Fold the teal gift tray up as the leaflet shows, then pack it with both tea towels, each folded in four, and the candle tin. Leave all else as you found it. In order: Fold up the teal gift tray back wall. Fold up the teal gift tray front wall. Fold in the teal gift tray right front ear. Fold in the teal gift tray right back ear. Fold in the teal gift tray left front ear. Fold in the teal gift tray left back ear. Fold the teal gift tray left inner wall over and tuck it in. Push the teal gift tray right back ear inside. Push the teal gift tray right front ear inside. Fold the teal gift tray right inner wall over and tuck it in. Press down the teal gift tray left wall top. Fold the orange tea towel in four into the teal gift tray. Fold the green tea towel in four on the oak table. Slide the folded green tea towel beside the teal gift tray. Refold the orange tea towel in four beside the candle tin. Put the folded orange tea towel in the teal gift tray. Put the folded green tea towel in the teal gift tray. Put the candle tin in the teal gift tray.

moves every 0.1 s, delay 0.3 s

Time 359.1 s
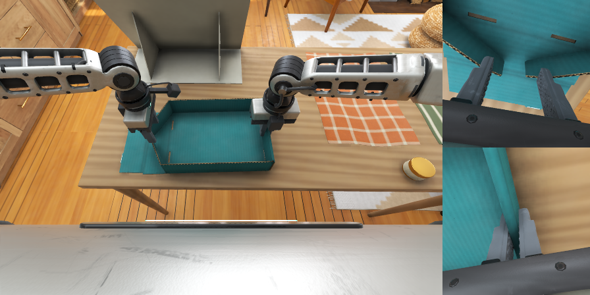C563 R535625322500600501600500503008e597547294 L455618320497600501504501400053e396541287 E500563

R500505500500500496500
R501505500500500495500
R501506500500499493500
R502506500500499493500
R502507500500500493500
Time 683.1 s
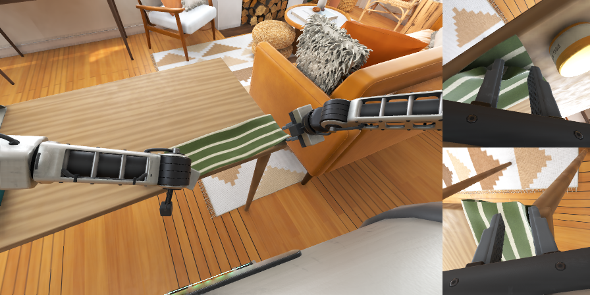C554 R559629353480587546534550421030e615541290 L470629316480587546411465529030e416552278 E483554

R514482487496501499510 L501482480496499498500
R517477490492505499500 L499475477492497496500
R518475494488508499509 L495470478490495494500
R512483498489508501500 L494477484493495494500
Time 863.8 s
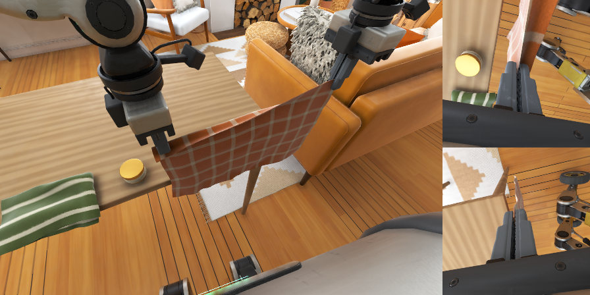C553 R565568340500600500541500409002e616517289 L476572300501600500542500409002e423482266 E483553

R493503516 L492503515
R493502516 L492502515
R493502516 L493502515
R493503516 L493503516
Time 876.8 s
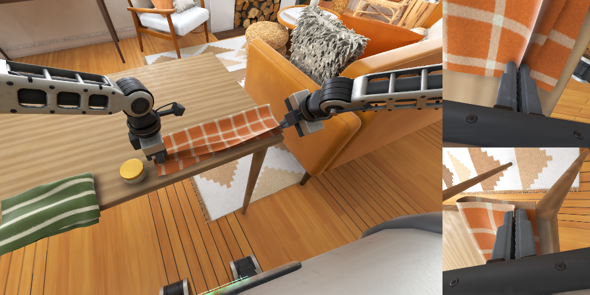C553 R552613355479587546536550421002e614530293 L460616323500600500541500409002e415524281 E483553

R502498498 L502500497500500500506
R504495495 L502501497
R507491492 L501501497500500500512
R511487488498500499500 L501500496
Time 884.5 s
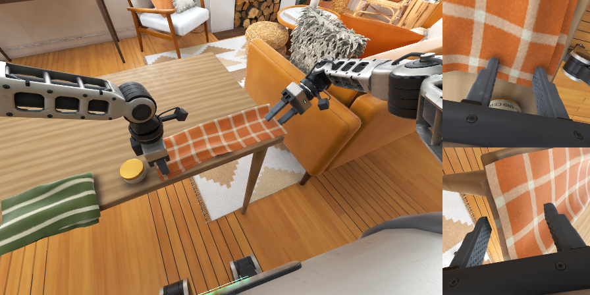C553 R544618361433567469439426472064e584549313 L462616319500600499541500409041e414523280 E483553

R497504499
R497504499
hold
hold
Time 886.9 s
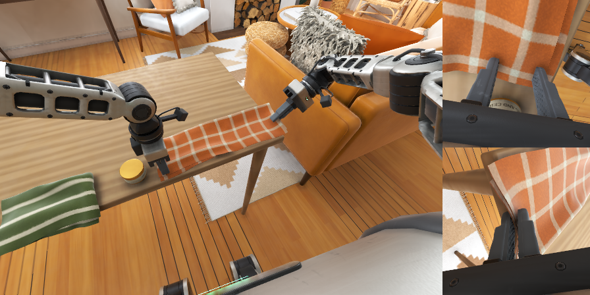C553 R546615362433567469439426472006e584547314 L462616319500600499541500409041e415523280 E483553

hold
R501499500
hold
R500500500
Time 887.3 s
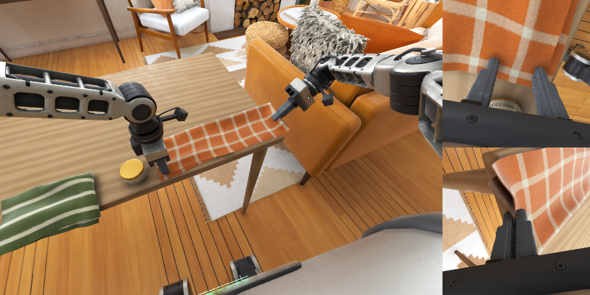C553 R546614362432567469439426472003e584547314 L462616319500600499541500409041e414523280 E483553

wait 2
R499497500500500499500
R498492499501500497500
R498487499502500495500
R497484498503500493500
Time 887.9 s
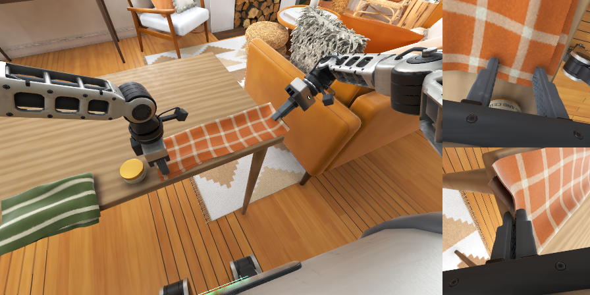C553 R546614362433567469439426472003e584547314 L462616319500600499541500409041e414523280 E483553

R496483498504500493500
R496483498504500493500
R495483498503500493500
R493483497503500493500
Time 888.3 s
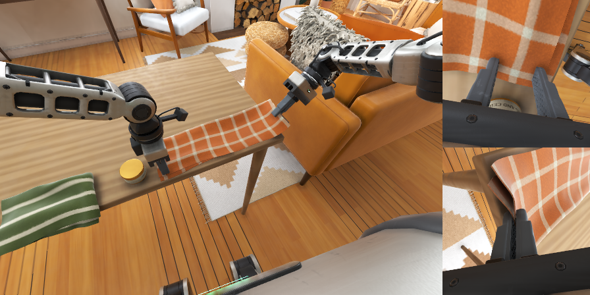C553 R545608362438574472433432470003e590540312 L462616319500600499541499409041e414523280 E483553

R491484496503500493500
R490484496503500493500
R490484496503500493500
R490483496503500493500 L500499500
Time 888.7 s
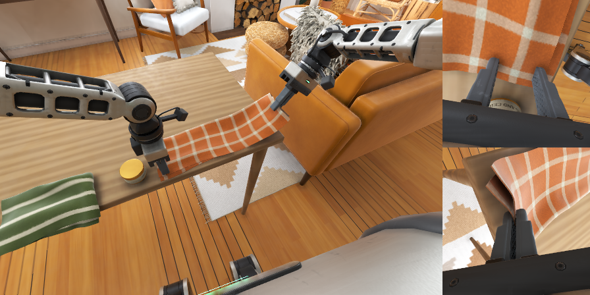C553 R542601360446581476426441466003e595532311 L462616319500600499541499409041e414523280 E483553

R490483495503500492500 L500494500
R490484495503500492500 L500487500
R488485494503499493500e496483500 L499478500
R487487494503499494500 L497472500
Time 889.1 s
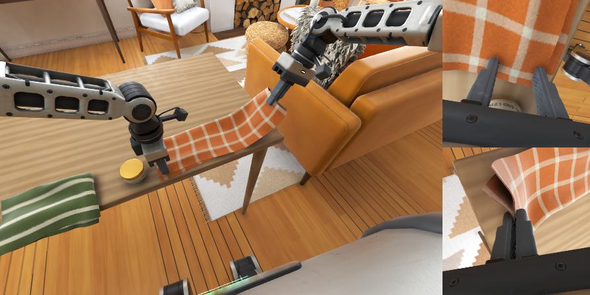C553 R538594359455587480421451464003e596525310 L462616319500600499541499409041e414523280 E483553

R486488494503500493500 L494472497
R485489493503500493500 L490475494500500500505e489483490
R484489493503500493500 L485478491e486482487
R484490493503500494500 L481481489500499500500
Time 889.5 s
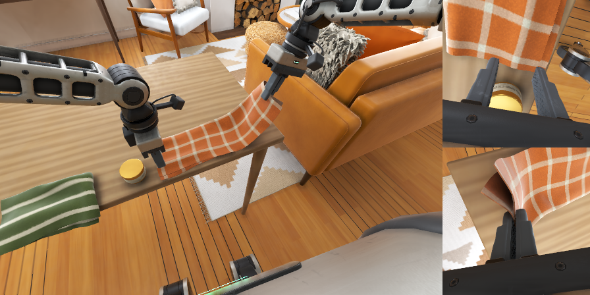C553 R533588356465592484416461461003e595518310 L461605319500600500541500409041e412518279 E483553

R483490493503500494500 L478482488
R483490493503500494500 L477482488499499500500
R483491493503500493500 L478482488499499500500
R483493492502500494500 L478483487500499500504
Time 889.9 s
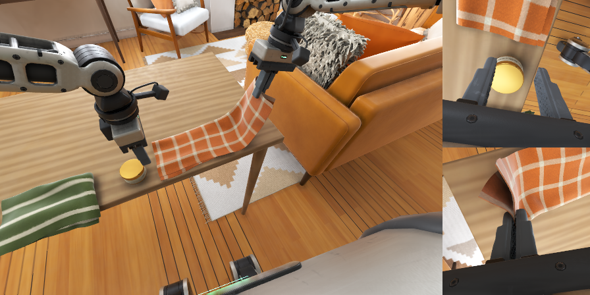C553 R526583353474596488413472460003e591513311 L454596315500600500542500409046e406511273 E483553

R483495492502500494500 L477484487e483489477
R482496491503500494500 L477484488
R482497492503500494500 L476487488500499501500
R481497492503500494500 L474490487500499501505
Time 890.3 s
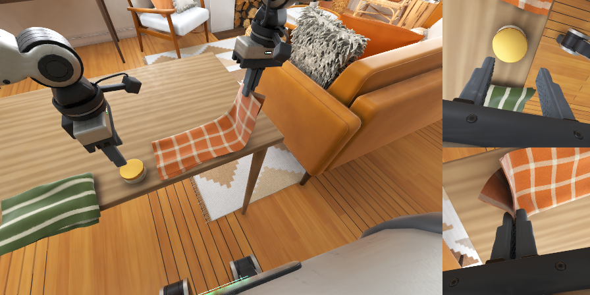C553 R518580350483598492411482459003e585507312 L445589309500600500543500410050e397507264 E483553

R481497492502500494500 L473492486501500501500
R481497492502500495500 L472492486502500501504
R481498492503500495500e476489501 L473493487
R482499491503500494500 L473493487501500501503
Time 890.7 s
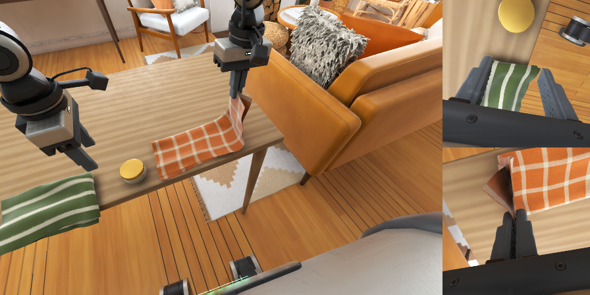C553 R510578346493600496409492459003e576503314 L434583304500600501544501410055e390505253 E483553

R481501492503500494500 L472493487501500501500
R481503493503500494500 L472493486501500501503
R482505492502500494500 L473493487501500501500
R483505492502500495500 L473493487502500501503e489516470
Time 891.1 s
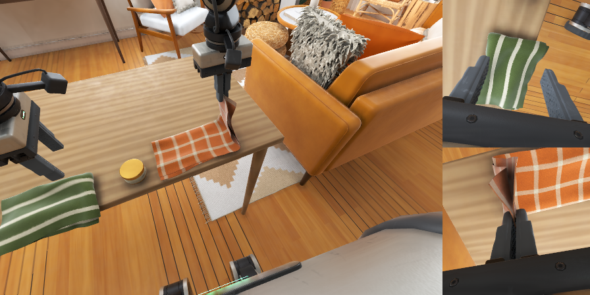C553 R502578342501600500409501459003e566499315 L422580298498600503544504410062e383506241 E483553

R482505492503500495500 L473493487502500501500
R482506492503500494500 L473494487501500501500
R482506492503500494500 L478494489501500501500
R483507492503500494500 L485496492
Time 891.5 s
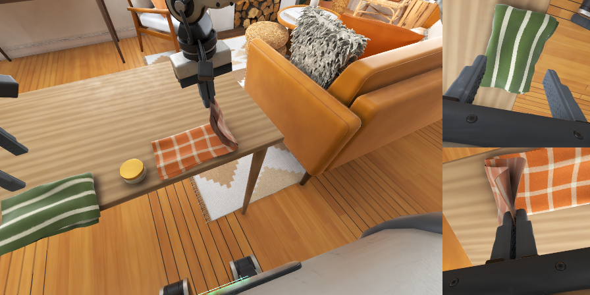C553 R494580339509599504409510459003e554498315 L410577292498600506544506410068e378511227 E483553

R483509493503500495500 L492498496
R484511494502500495500 L497499500500500501505
R485512494502500495500
R485512493502500495500 L501500500500500500496
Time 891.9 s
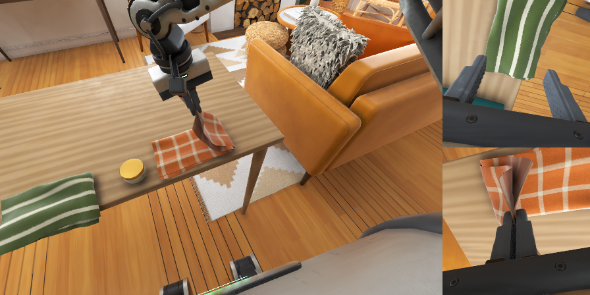C553 R487582336518598508411520459003e542499314 L401575288497600507544508410068e376515218 E483553

R484512493503500495500
R485513493503500495500
R485513494503500495500
R486514494502500495500e479520496
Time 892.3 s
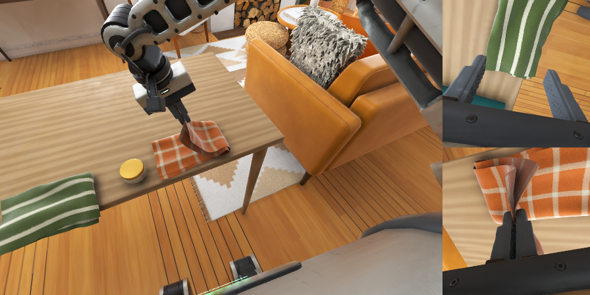C553 R480588333526596511412528460003e530503313 L401574288496600507544508410069e376516217 E483553

R487515494502499495500e483526499
R488516494502499495500e484525497
R488516494503500496500e485525496
R488516495503500496500e485527495
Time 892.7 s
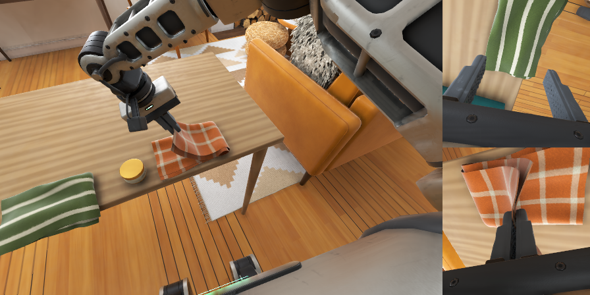C553 R473594330533593515415536461003e520509310 L401574288496600507544508410069e376516217 E483553

R489517495502500496500e484527493
R490517495502500496500e484525491
R491514496502500497500e488521492
R494510498501500498500e493517494
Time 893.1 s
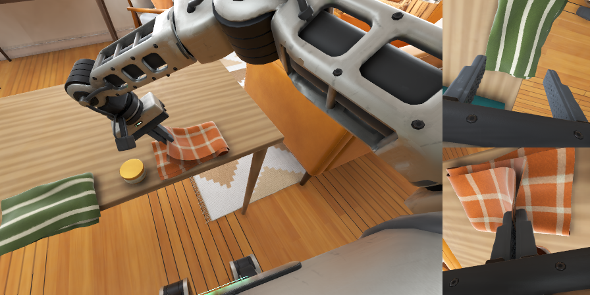C553 R468601328539590518418543462003e513521309 L401575288496600507544508410069e376516217 E483553

R497505499e497509497
R499502499e498503499
Re498498499
hold
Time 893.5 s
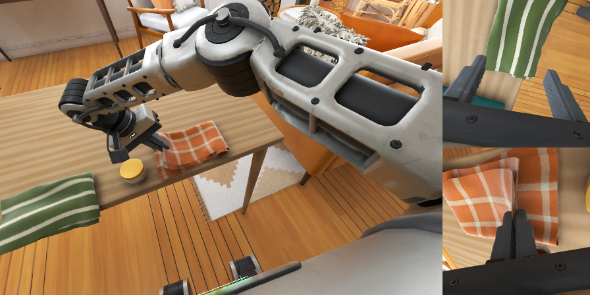C553 R465606326543588519419547464003e508530305 L401574288496600507544508410069e376515217 E483553

hold
hold
hold
hold
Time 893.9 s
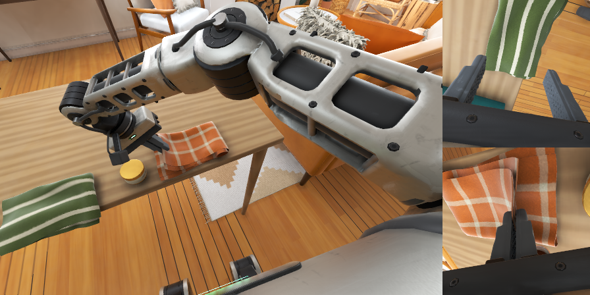C553 R465607326543588519420547463003e507531305 L401575288496600507544508410069e376516217 E483553

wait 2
R499506495501500497500e494510495
R498513490502500495500e490521491
R497514489503500494500e490523488
R498509494503500495500e492519489
R499505497
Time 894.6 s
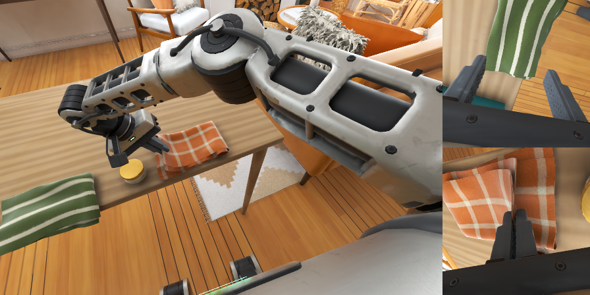C553 R465608325545587520421549464003e507532304 L401575288496600507544508410069e375515217 E483553

R500502499
hold
hold
R499499500500500500515
